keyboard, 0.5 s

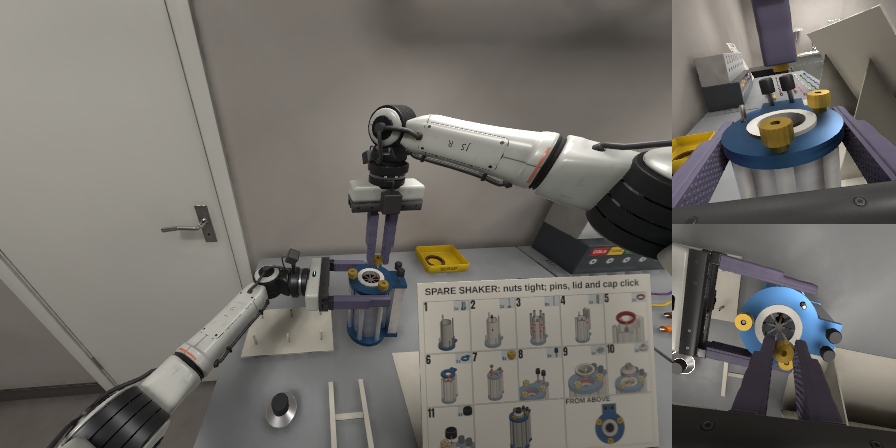R 89 297 391, -1 100 -2, 99 1 11, 20. L 102 373 396, 100 0 0, 0 0 -100, 100. Base. Camera 537, 0 48 88, 100 0 0

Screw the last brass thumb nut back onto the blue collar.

R> d12 f20 w36 q6 x10 L> x10
